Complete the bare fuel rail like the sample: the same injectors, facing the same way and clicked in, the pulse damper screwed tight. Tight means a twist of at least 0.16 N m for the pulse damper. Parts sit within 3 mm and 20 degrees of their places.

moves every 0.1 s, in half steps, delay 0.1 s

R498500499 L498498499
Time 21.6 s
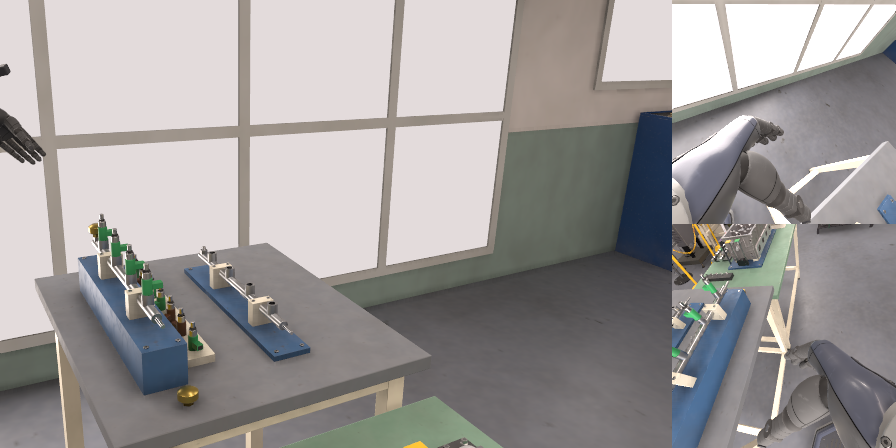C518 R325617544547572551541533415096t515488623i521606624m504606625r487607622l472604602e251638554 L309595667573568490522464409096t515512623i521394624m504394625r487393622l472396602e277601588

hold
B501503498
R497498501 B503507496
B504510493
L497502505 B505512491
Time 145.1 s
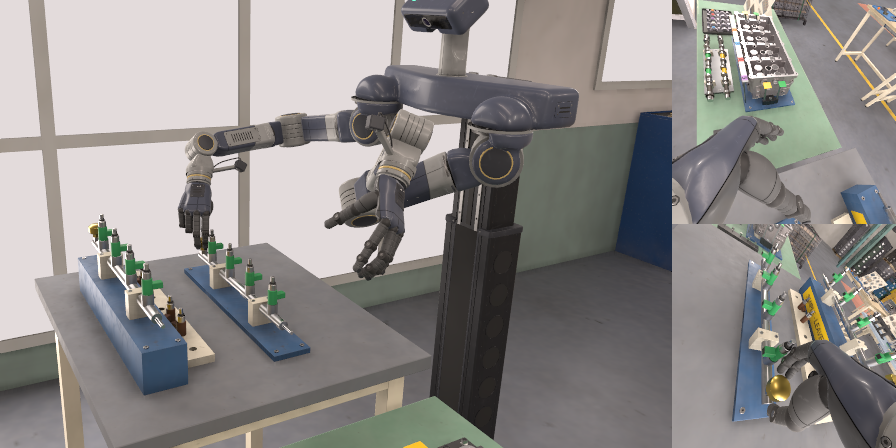C518 R421640638500600499508499400043t515517624i524576626m506576626r490540566l478539559e470583718 L505595515427568491456464582096t515512623i521394624m504394625r487393622l472396602e516600600

hold
Rt500503500i500497500m500497500
Rt500511500i500488500m500488500
Rt500512500
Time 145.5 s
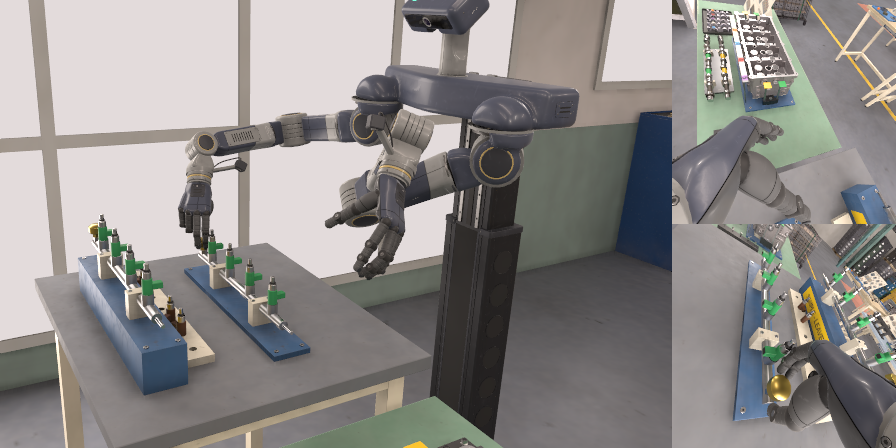C518 R420640638500600500508500400040t515519624i524574626m506574626r490540566l478539559e470583718 L505595515427568491456464582096t515512623i521394624m504394625r487393622l472396602e516600600

Rt501505499i499497499m500497499
Rt502513497i498495498m500495497r500501498l501500498
Rt503524492i498490496m499491495r500500497
R503498499500502500500t503527491i498486496m499488495l501500497
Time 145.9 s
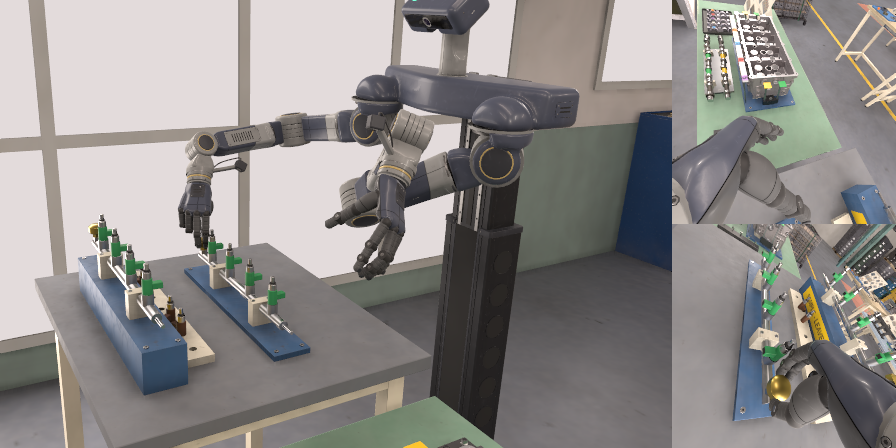C518 R420640638500600500508500400029t515525624i523570625m506569625r490540565l479539558e470583718 L505595515427568491456464582096t515512623i521394624m504394625r487393622l472396602e516600600

R503498499502530501500t503527491i498484496m499486495r500500497
R503498499502568501500r500500497l501500497e524468533
R503498499500580500500r500500497e520446531
R503498499500568500500r500500497l500500498
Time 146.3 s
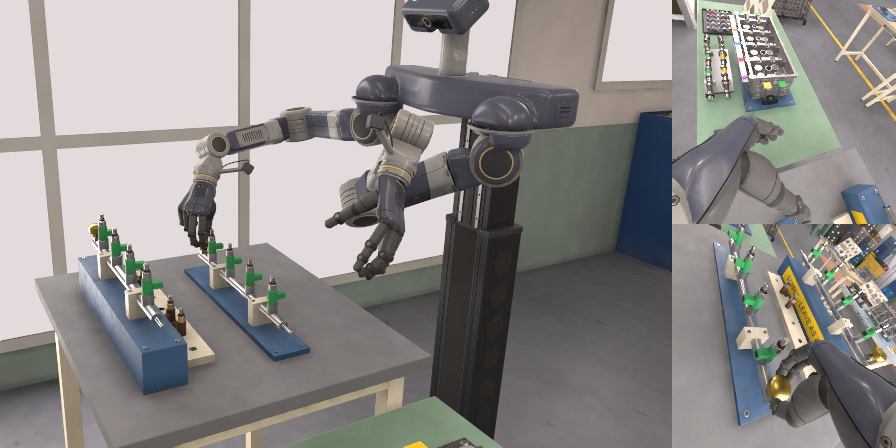C518 R421640638500600501474501403028t515526624i523569625m505568625r490540562l479539555e473580722 L505595515427568491456464582096t515512623i521394624m504394625r487393622l472396602e516600600

R503498499500560500500r500500497l500500498e500440504
R502498501500558500500t502524492i499487496m501489496l500501498e492428494
R503498499500556500500t502519494i499490497m501492497r500501497l500501498
R503498499500556500500
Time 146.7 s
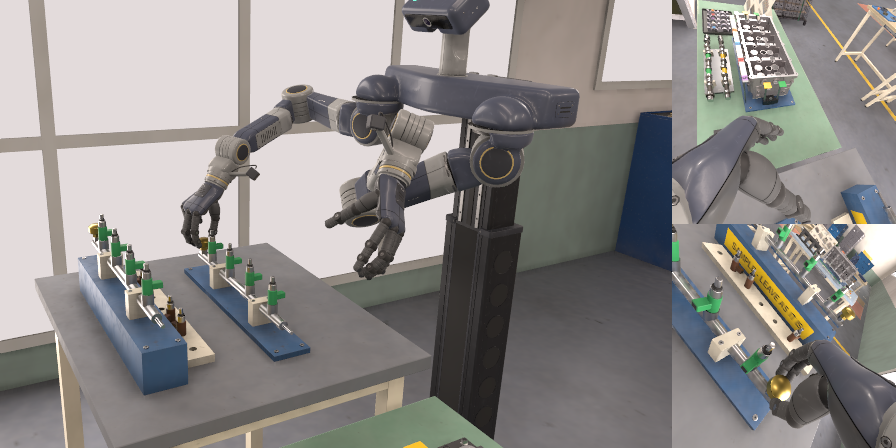C518 R421640638500600501434501425028t514525624i524568625m506568625r490540559l479540553e474566724 L505595515427568491456464582096t515512623i521394624m504394625r487393622l472396602e516601600

R503498499500558500500t502520494l500501499
R503498499499560502500r499501499
R503498499499572502500m499490497l500501499e472538472
R501498498500590500500t504524493i498488497m499489496r500502499l500501499e455534447
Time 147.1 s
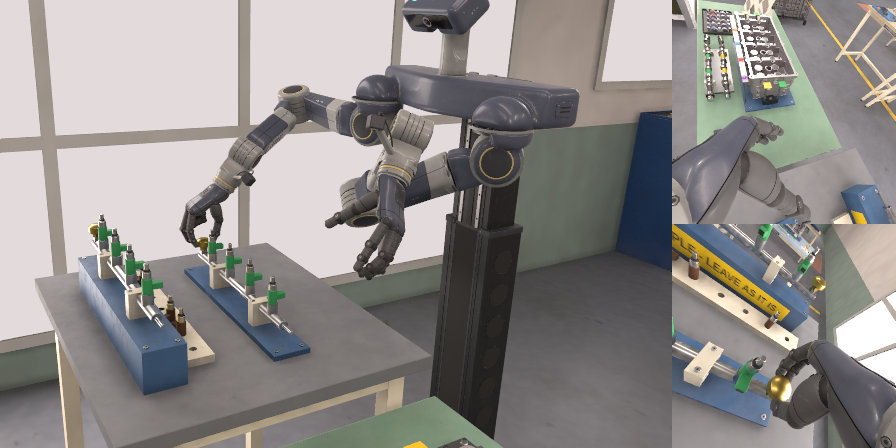C518 R421640638500600500408500462028t513525624i524568625m506568625r490541557l478541551e471566721 L505595515427568491456464582096t515512623i521394624m504394625r487393622l472396602e516601600

R501498498502600501500t504527491i498486496m499487495
R500498500502606501500e442534411
R500498500502608501500t505528491
R500498500502608501500r499501500e458534404
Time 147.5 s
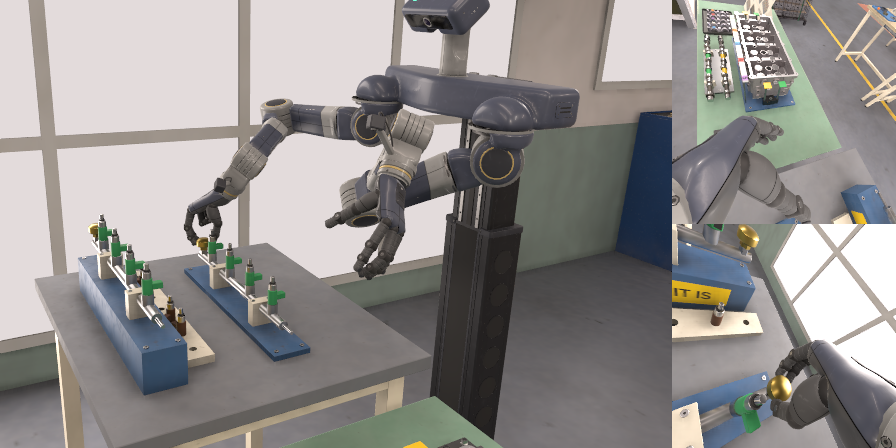C518 R421640638500600500407500537027t513525624i524567625m506567625r490543556l478542551e460574707 L505595515427568491456464582096t515512623i521394624m504394625r487393622l472396602e516600600

R500500500500608500500e463500406
R502500501501608498500e467462404
R502498501503608499500e474446410
R501500503503608499500e485448420 Le500502500
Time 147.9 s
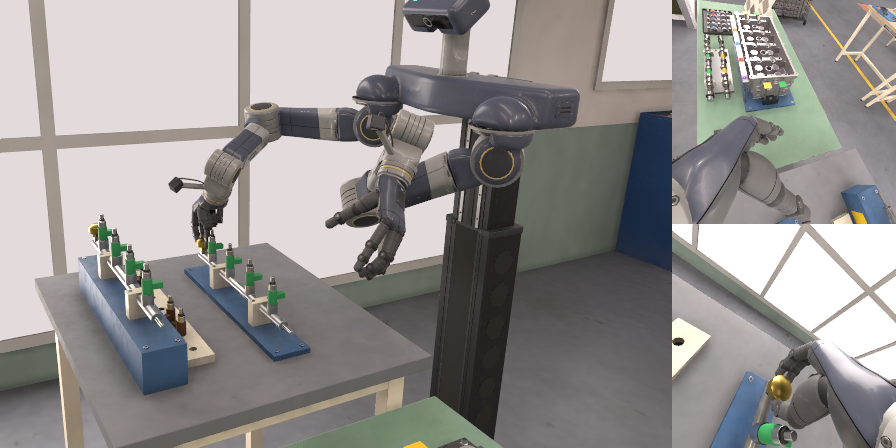C518 R421640638500600500464500593027t511525624i525567625m506567625r490543556l478542551e452574687 L505595515427568491456464582096t515512623i521394624m504394625r487393622l472396602e516601600

R503498504500608500500t511528491e491456430
R504498502500608500500e497464440
R502498501497578501500t517528491e499474459
R498496499497534501500
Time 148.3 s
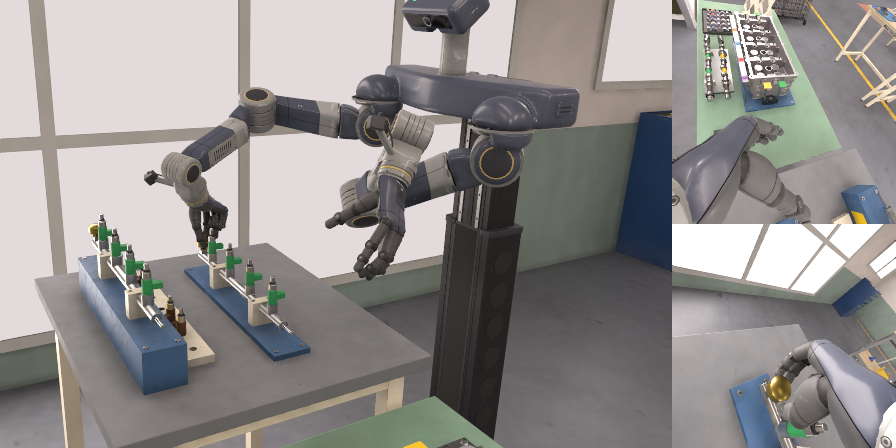C518 R421640638500600501540499592023t504528623i525566625m506565624r490543556l478542551e450564672 L505595515427568491456464582096t515512623i521394624m504394625r487393622l472396602e516601600

Rt520526491i496487496m500491497
Rt522526491i496486496
Rt516524492i497487496
Rt510511498i499494498m500496498
Rt500499500i501500500m499500500
